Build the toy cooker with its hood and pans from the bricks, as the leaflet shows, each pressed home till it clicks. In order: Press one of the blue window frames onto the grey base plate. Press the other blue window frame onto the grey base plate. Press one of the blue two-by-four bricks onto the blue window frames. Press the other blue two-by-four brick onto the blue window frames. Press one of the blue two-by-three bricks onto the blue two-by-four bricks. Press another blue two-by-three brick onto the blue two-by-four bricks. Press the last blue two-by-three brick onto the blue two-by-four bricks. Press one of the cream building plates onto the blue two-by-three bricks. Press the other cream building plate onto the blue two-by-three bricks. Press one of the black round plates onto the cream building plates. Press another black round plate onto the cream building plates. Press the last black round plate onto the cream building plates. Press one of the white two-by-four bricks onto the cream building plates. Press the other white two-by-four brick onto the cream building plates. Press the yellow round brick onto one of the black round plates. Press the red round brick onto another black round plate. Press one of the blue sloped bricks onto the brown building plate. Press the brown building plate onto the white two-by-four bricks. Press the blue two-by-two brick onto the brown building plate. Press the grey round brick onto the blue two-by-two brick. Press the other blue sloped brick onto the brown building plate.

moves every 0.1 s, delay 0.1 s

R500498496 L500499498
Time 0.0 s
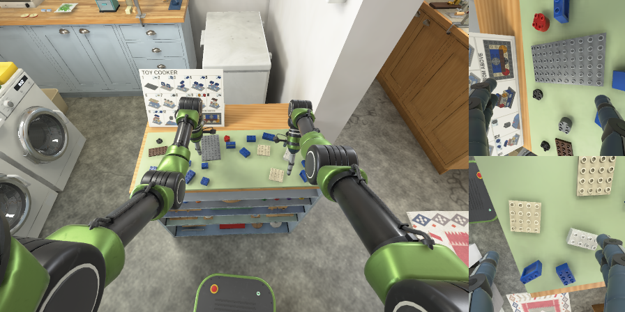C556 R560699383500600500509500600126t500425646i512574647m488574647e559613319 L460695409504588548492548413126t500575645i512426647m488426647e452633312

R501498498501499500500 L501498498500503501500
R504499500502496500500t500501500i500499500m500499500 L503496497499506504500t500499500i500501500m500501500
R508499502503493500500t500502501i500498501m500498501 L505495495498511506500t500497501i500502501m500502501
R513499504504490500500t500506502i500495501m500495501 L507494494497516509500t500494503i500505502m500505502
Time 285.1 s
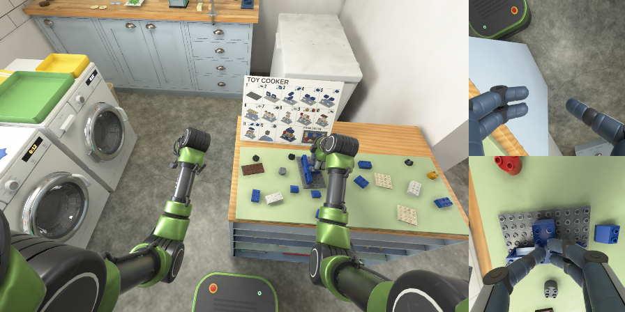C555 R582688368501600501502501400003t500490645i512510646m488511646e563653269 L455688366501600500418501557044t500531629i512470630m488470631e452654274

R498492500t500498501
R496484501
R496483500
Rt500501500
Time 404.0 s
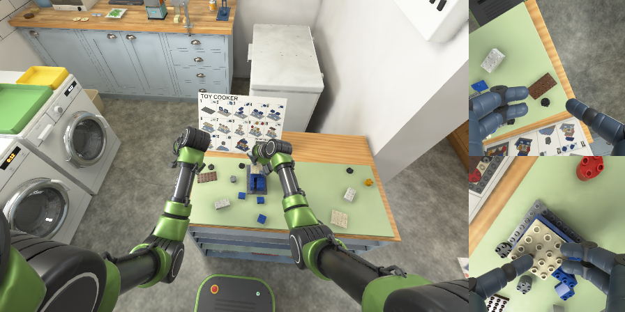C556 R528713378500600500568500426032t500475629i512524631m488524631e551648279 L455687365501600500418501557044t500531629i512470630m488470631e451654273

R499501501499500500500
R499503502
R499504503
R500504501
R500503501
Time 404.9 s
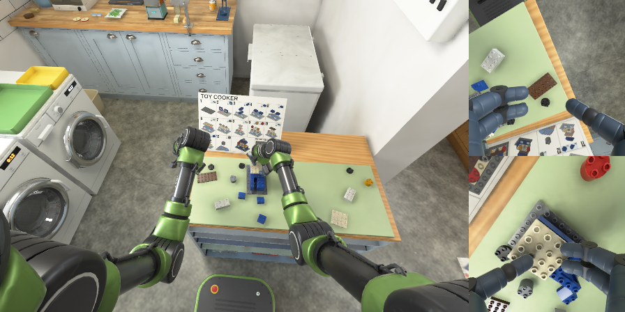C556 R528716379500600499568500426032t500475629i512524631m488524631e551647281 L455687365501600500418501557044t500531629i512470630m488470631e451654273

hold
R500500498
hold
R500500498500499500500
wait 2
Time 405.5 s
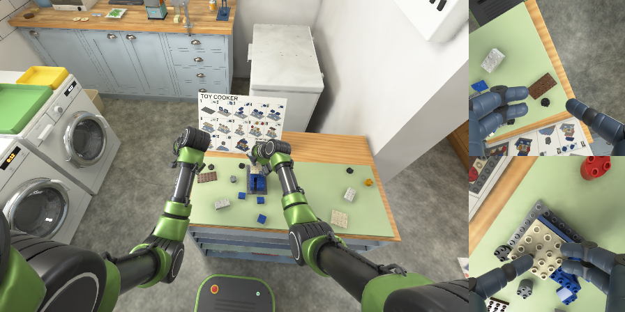C556 R528716379500600499568500426032t500475629i512524631m488524631e551647281 L455687365501600500418501557044t500531629i512470630m488470631e451654273

hold
hold
R500500498500501501500
R500501498
R500502498
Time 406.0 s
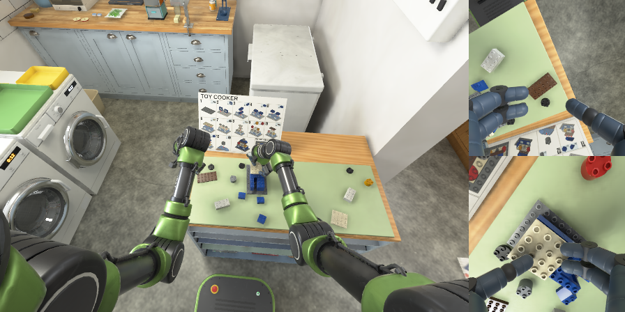C556 R528716379499600499568500426032t500475629i512524630m488524631e551648281 L455687365501600500418501557044t500531629i512470630m488470631e451654273

R500504498500500500500
R500505498
hold
hold
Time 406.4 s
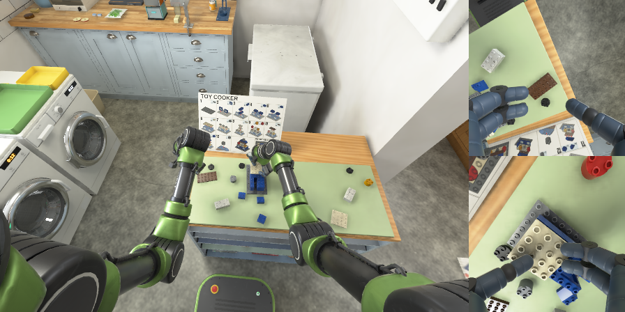C556 R528716379499600500568501426032t500476628i512524630m488525631e551647281 L455687365501600500418501557044t500531629i512470630m488470631e451654273

hold
R500503498
R499501498
hold
R500501497
hold
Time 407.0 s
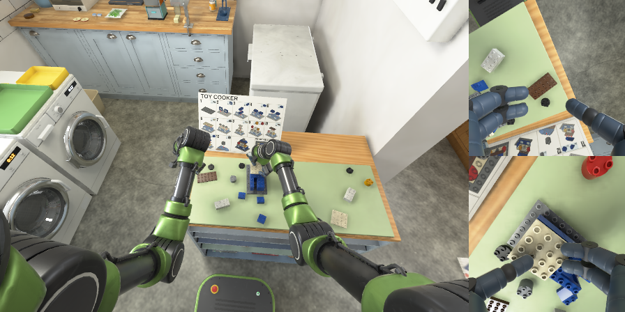C556 R528716379499600500568501426032t500476628i512524630m488525631e551647281 L455687365501600500418501557044t500531629i512470630m488470631e451654273

R500502498
R500503498
R500504498t500503500i500497500m500496498
hold
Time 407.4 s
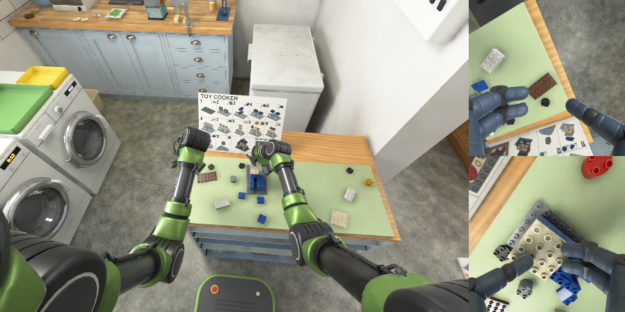C556 R528716379499600500568501426032t500476628i512524630m488525631e551648281 L455687365501600500418501557044t500531629i512470630m488470631e451654273

hold
hold
R500506499499500499500
R500508499498500498500
R500510499
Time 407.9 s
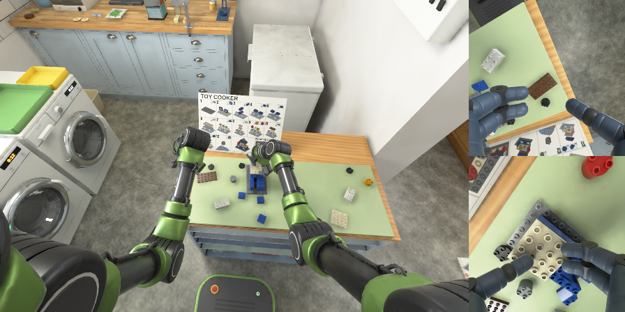C556 R528716379499600500568500426032t500476628i512525631m488525630e551647282 L455687365501600500418501557044t500531629i512470630m488470631e451654274

R500511498498500498500
R500513498497500498500
R500515497
hold
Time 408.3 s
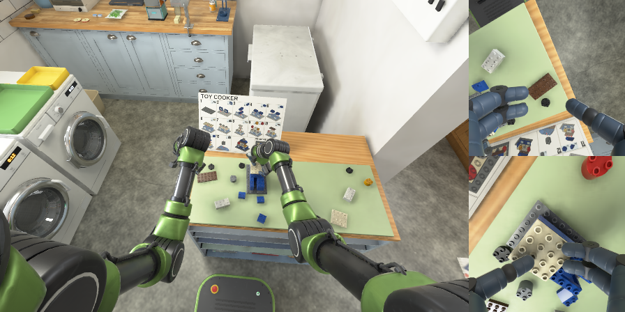C555 R528717380501600499568498426032t500477627i512526630m488526630e550647284 L455687365501600500418501557044t500531629i512470630m488470631e451654274

R501514497498500499500
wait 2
R501516496499500500500
R502517496
R501518496500500501500
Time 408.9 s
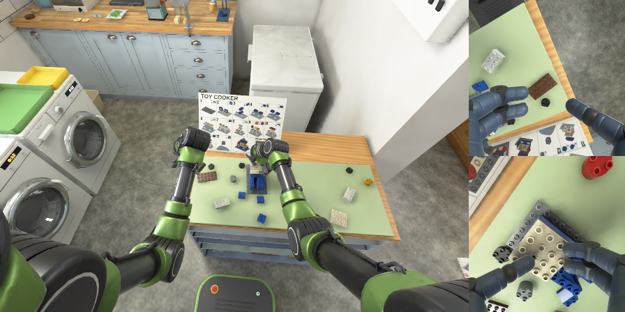C555 R527717381501600499568498427032t500477626i512527630m488527630e550646285 L455687366501600500418501557044t500531629i512470630m488470631e451654275

R501518497
R501519497498500500500
R501519497497500498500
R501516497496500497500
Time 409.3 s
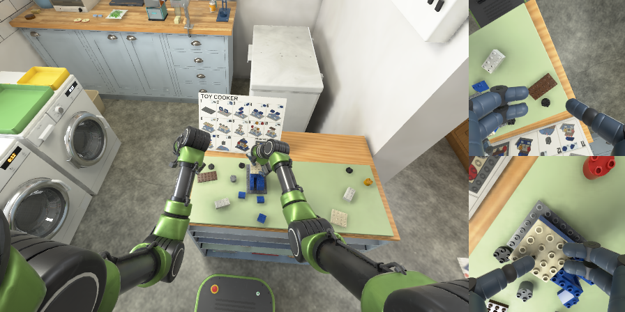C555 R527718381500600499568499427032t500477626i512527630m488527630e550646285 L455687366501600500418501557044t500531629i512470630m488470631e451654275

R501516497496500497500
R501516497497500499500
R502516496
R502516496499500501500
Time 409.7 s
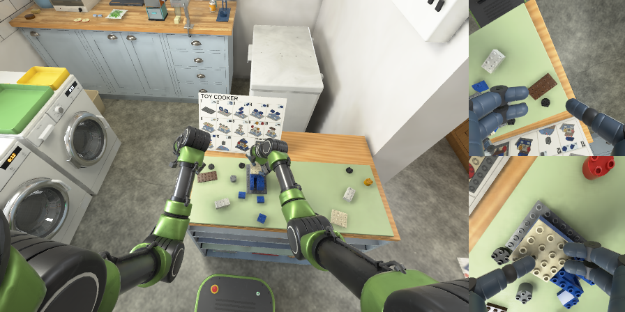C555 R527718381503600498568497427032t500478626i512527630m488528630e550646286 L455687366501600500418501557044t500531629i512470630m488470631e452654275

hold
hold
hold
R502512496499500500500
R502508496499500501500
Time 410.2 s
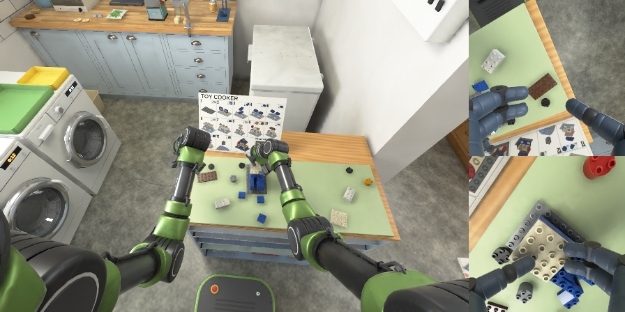C555 R527718381502600498568498427032t500478626i512527630m488527630e550646285 L455687366501600500418501557044t500531629i512470630m488470631e452654275

R503505495500500501500
R503502496501500502500t500501501i500496500m500496500
R502501496t500501500i500499500m500499500
R502500496t500500499i500502500m500502500
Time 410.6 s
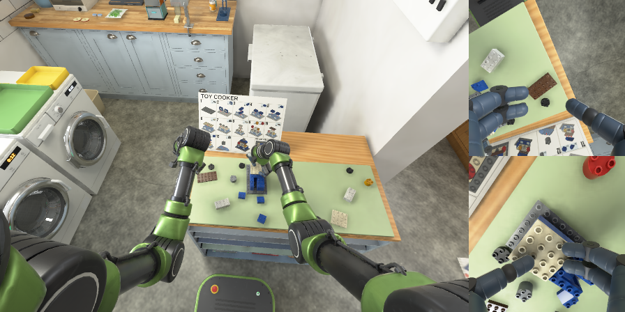C556 R528717379500600499568499427032t500477627i512526630m488526630e551647282 L455687365501600500418501557044t500531629i512470630m488470631e452654274

R501499497t500499499i500504500m500504500
R501497497
R500494498m500501500
R500491499i500501500
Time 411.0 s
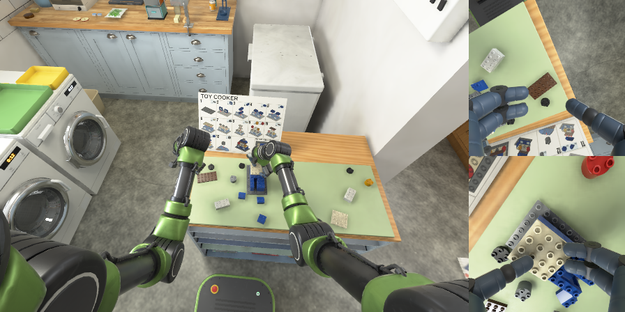C556 R528717378499600499568500427036t500475627i512528630m488529630e551648280 L455687365501600500418501557044t500531629i512470630m488470631e451654273

R500489499t500497501
R500488499t500496502
R500490499
hold
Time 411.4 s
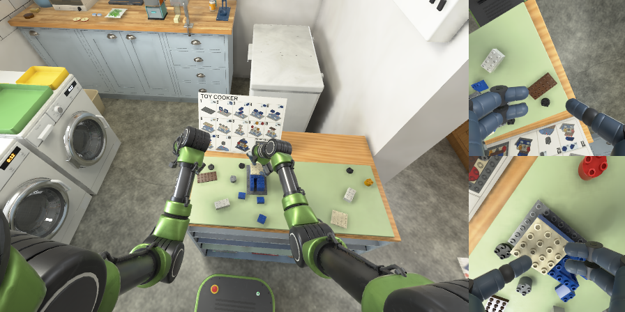C556 R528714378499600500568500427038t500473628i512529630m488529630e551648280 L455687365501600500418501557044t500531629i512470630m488470631e451654273

Rt500498501
Rt500499501
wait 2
R508497494500501500500
R517495488500502500500
